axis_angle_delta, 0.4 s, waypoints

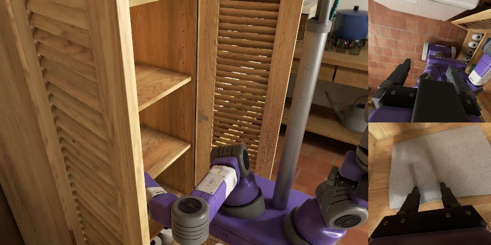R 264 -565 806, -1 -68 -73, -100 0 1, 52. L 290 200 1164, 0 0 -100, 0 -100 0, 94. Camera 800 161 1610, -71 -48 -51, -56 83 0

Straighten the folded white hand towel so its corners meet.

right position: 0.0 0.0 -0.2; rotation: 0.97 0.23 -0.06 0.2
left position: 0.0 0.0 0.0
